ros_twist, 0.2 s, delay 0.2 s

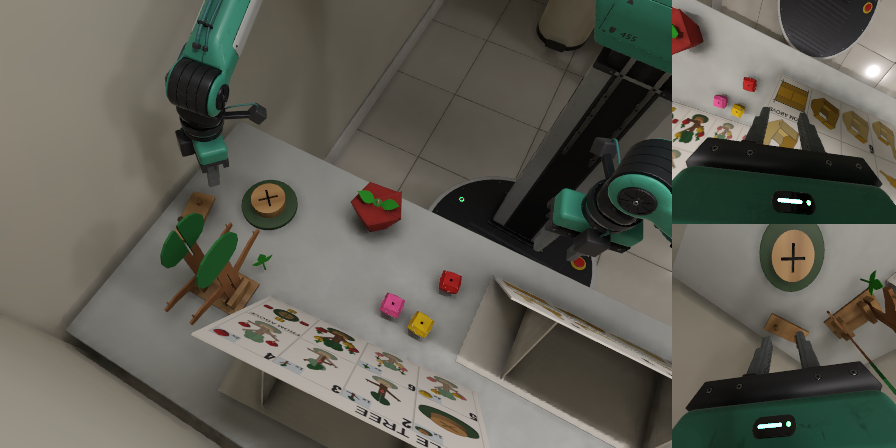R 552 -589 143, 12 -8 -99, 52 85 0, 36. L 385 -2 222, 3 -9 -100, -30 95 -9, 42. Base. Camera 826 -124 888, -38 -25 -89, -56 83 1

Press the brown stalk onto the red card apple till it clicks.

right_twist: {linear: {x: 0.157, y: -0.030, z: -0.113}, angular: {x: 0.03, y: 0.31, z: 1.20}}
right_gripper: {position: 0.036}
left_twist: {linear: {x: 0.000, y: 0.000, z: 0.000}, angular: {x: 0.00, y: 0.00, z: 0.00}}
left_gripper: {position: 0.042}
cmd_vel: {linear: {x: 0.000, y: 0.000}, angular: {z: 0.00}}
